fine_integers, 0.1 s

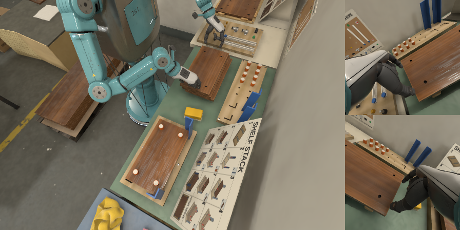R 446 -146 109, 0 24 -97, 100 -2 0, 47, tips 15 5 124, 16 89 126, 6 44 74. L 450 159 110, 0 -24 -97, -100 -1 0, 47, tips 15 -4 125, 16 -89 125, 6 -43 74. Base. Camera 636 -628 808, -25 38 -89, 89 44 -6
44620,-14575,10950,-21164,-20719,-2535,4657,1519,479,12421,1581,8922,12570,586,4351,7404,44966,15881,10965,21031,-20841,2500,4736,1469,-382,12477,1563,-8895,12505,612,-4342,7412,0,0,0

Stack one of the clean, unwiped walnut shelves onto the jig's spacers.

44942,-15004,10402,-21057,-20810,-2588,4657,1484,538,12421,1529,8915,12571,588,4354,7383,45282,16396,10281,20886,-20969,2541,4707,1475,-379,12480,1544,-8884,12508,614,-4354,7385,13,-23,-2
